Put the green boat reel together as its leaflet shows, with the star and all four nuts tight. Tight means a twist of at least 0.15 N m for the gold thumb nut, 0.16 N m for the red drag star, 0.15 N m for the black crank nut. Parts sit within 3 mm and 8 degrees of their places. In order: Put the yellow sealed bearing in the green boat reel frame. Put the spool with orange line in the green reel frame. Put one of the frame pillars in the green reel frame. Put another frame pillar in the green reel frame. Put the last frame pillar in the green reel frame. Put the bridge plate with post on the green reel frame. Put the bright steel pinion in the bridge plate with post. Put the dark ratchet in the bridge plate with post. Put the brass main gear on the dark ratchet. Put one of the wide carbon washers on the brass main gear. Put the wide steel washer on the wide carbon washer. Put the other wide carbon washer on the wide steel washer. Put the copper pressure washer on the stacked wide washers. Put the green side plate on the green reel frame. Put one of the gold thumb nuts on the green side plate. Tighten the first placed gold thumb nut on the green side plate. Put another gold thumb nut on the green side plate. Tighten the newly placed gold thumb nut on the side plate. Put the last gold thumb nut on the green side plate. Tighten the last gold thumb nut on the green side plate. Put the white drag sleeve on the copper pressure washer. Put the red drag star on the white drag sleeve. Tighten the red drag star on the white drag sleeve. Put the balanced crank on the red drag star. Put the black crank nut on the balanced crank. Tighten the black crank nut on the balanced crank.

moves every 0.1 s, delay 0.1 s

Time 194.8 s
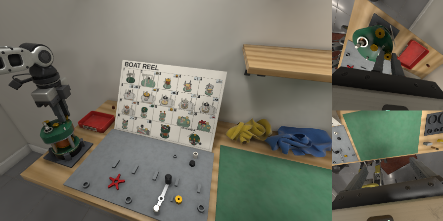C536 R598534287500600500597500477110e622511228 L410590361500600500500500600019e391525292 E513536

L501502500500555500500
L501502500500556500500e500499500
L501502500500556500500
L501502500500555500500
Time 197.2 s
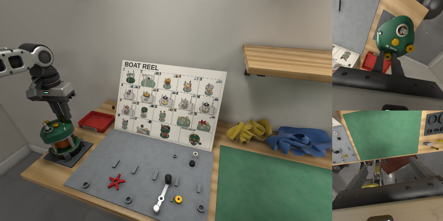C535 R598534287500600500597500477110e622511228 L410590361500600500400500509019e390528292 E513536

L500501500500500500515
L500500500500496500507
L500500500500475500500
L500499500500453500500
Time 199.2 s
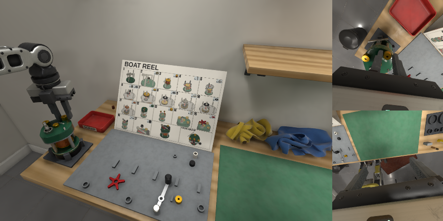C536 R598534287500600500597500477110e622511228 L410589361500600500597500525026e390526292 E513536

L500500500500442500500
L500499500500441500500
L500500500500441500500e501497500
L500501500500442500500
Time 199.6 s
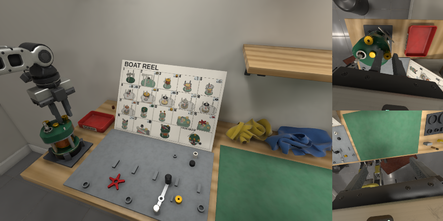C536 R598534287500600500597500477110e622511228 L410589361500600500551500586026e391525292 E513536

L500500500500442500500
L500500500500441500500e500498499
L499500500501441500500
L500500500501446500474
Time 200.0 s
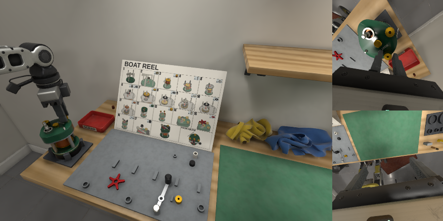C536 R598533287500600500597500477110e622511228 L410590360500600500455500589026e391524292 E513536

L500501500500467500500
L500500500500488500500
hold
L500500500500504500500e501497501
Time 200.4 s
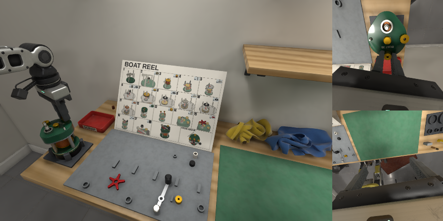C536 R598534287500600500597500477110e622511228 L410590361500600500416500555019e391525292 E513536

L500500500500525500500e501497501
L500500500500547500500
L500500500500557500500
L500500500500559500500
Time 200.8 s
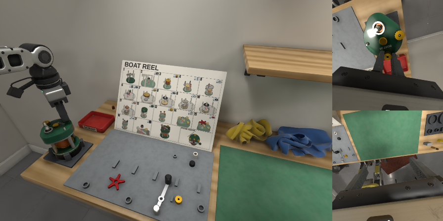C536 R598534287500600500597500477110e622511228 L410590361500600500433500574019e391524292 E513536

L500500500500559500500e501500502
L500501500499558500500
L500501500500558500500
L500501500500559500500
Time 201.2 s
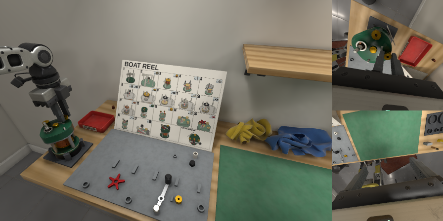C536 R598534287500600500597500477110e622511228 L410590361500600500526500597019e391525292 E513536

L500501500500559500500e500500500
L500500500500558500500
L500500500500558500500
L500500500500559500500
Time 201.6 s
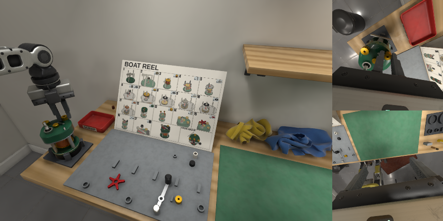C536 R598534287500600500597500477110e622511228 L410590361500600500592500540019e390526291 E513536

L500500500500559500500e501498501
L500500500500558500500
L500500500500558500500
L500500500500559500500
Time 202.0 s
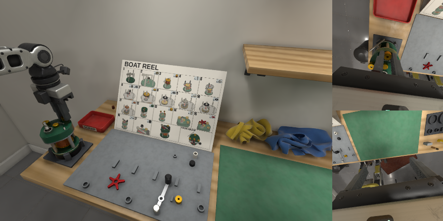C536 R598534287500600500597500477110e622511228 L410590361500600500589500454019e390526292 E513536

L500500500500559500500
L500500500500558500500e500498499
L500500500500558500500
L500500500500559500500
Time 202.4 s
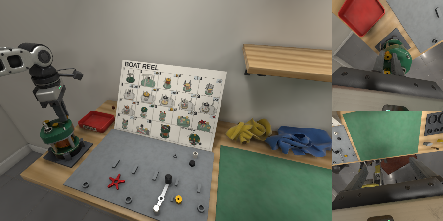C536 R598534287500600500597500477110e622511228 L410590361500600500520500402019e390527292 E513536

L500500500501559500500
L500500500501559500500e499500499
L500500500500559500500
L500500500500558500500
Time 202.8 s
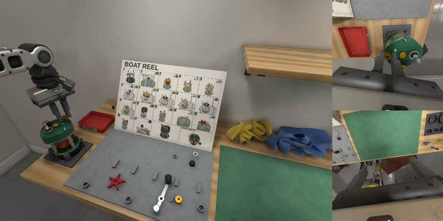C536 R598534287500600500597500477110e622511228 L410590360500600500436500423019e390528291 E513536

L500500500500558500500
L500500500500555500500e500500500
L500500500500534500500
hold
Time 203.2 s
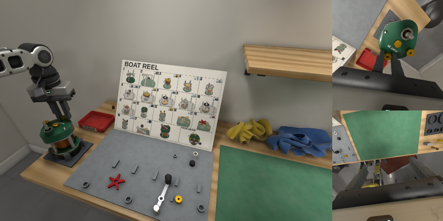C536 R598534287500600500597500477110e622511228 L410590360500600500400500499019e390528292 E513536

L500500500500502500500
hold
hold
L500500500500500500515
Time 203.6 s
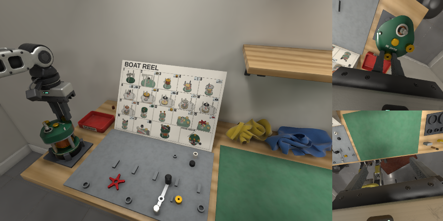C536 R598534287500600500597500477110e622511228 L410590361500600500400500510019e390528292 E513536

L500500500500500500507
L500500500500495500500
L500500500500475500500
L500501500500453500500e500498499
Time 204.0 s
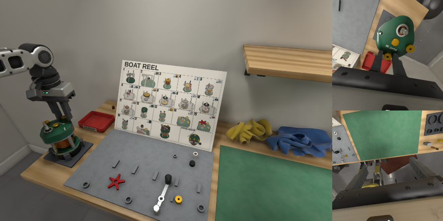C536 R598534287500600500597500477110e622511228 L410590361500600500400500507026e390528292 E513536

L500500500500443500500
L500499500500442500500
L500500500500442500500e500499500
L500500500500441500500
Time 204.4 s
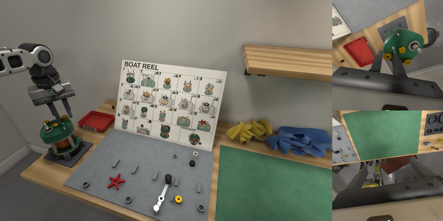C536 R598534287500600500597500477110e622511228 L410590361500600500425500434026e390528291 E513536

L501500500500441500500e501497501
L500500500500442500500
L500500501500442500500
L500500500500441500500e501499502
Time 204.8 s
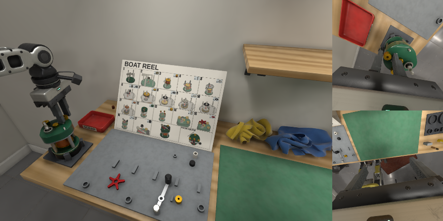C536 R598533287500600500597500477110e622511228 L410590361500600500504500400026e390527291 E513536

L500500500500441500500
L500500500500442500500e501497501
L500500500500442500500
L500499500500442500500
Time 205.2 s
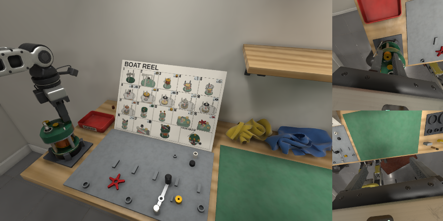C536 R598534287500600500597500477110e622511228 L410590361500600500580500440026e390527292 E513536

L500501499500441500500e500497499
L500501500500441500500
L501500500500442499500
L500500500500442499500
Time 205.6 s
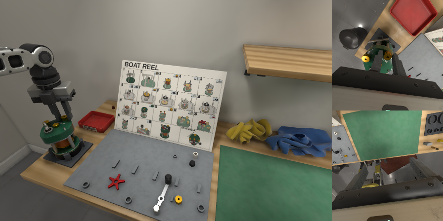C536 R598534287500600500597500477110e622511228 L410590361499600500597500525026e391526292 E513536

L500500500500441500500e501496500
L500500500500441500500
L500499500500442500500
L499500500500442500500
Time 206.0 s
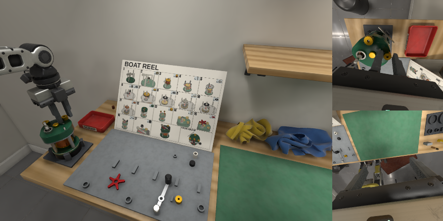C536 R598534287500600500597500477110e622511228 L410590361500600500541500591026e391525292 E513536

L500500500500441500500e501497501
L500500500500441500500
L500500500500442500500
L500501500500446500474e501496500
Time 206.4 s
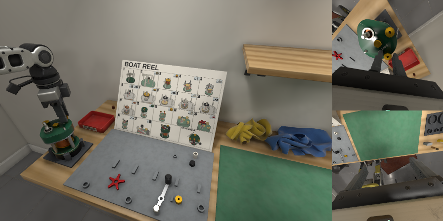C536 R598534287500600500597500477110e622511228 L410590361500600500465500594026e391524292 E513536

L500500500500466500500
L500499500500488500500
hold
L500499500500504500500
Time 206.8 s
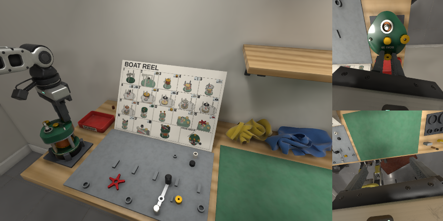C536 R598534287500600500597500477110e622511227 L410590360500600500416500554019e391524292 E513536

L500499500500525500500
L500499500500547500500
L500499500500557500500
L501499500500558500500e500501500
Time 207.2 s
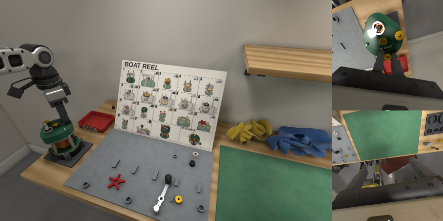C536 R598534287500600500597500477110e622511227 L410590360500600500441500581019e391525292 E513536

L501499500500559500500
L501499500500559500500
L500499500500559500500e500500500
L500499500500558500500
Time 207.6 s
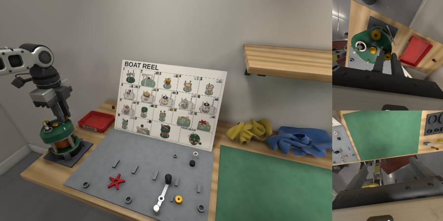C536 R598533287500600500597500477110e623511228 L410590360500600500526500596019e391526292 E513536

L500499500500558500500
L501499500500559500500e500500500
L501499500500559500500
L500499500500559500500
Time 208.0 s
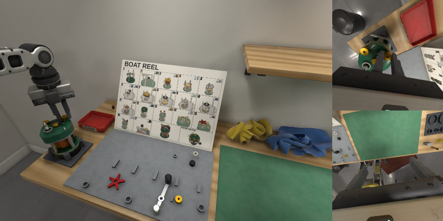C536 R598533287500600500597500477110e622511228 L410590360500600500592500540019e391526292 E513536

L500499500500558500500
L500499500500558500500e500500500
L500499500500559500500
L500499500500559500500
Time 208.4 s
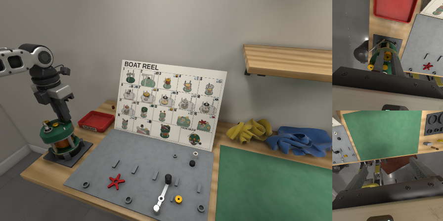C536 R598533287500600500597500477110e622511228 L410590361500600500589500454019e390527291 E513536

L500499500500558500500e500500500
L500499500500558500500
L500499500500559500500
L500499500500559500500e500500500
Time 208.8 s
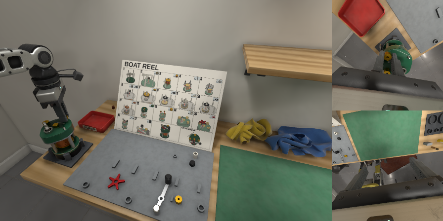C536 R598533287500600500597500477110e622511228 L410590361500600500520500402019e390527291 E513536

L500499500500558500500
L500499500500558500500
L500499500500559500500e500499499
L500499500500559500500
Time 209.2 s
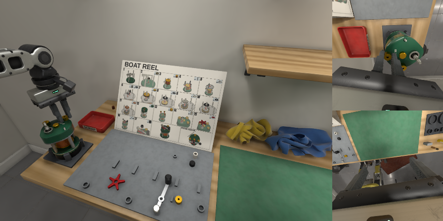C536 R598534287500600500597500477110e623511227 L410591360500600500436500423019e390528291 E513536

L500499500500558500500
L500499500500554500500
L500499500500534500500
L500499500500512500500
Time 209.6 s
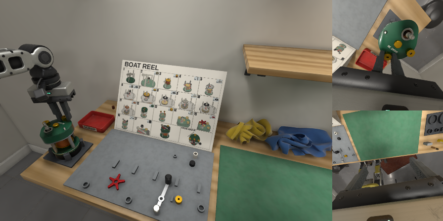C536 R598534287500600500597500477110e623511227 L410590360500600500400500499019e390529292 E513536

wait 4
L500498500
hold
hold
L500498500500500500514
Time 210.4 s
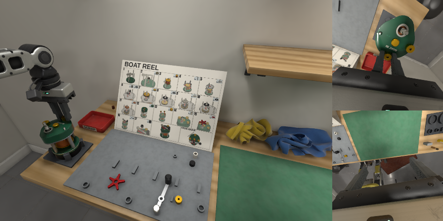C536 R598534287500600500597500477110e622511227 L410590360500600500400500509019e390529291 E513536

L500498500500500500507
hold
hold
L500500500500487500500e500497499
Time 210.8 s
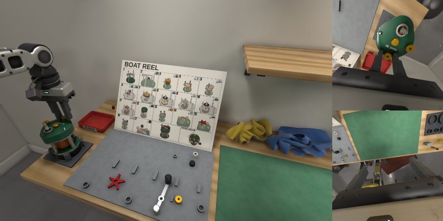C536 R598534287500600500597500477110e622511228 L410590361500600500400500509026e390529292 E513536

L500500500500463500500
L501500500500447500500
L500501500500442500500e500499500
L499501499500441500500
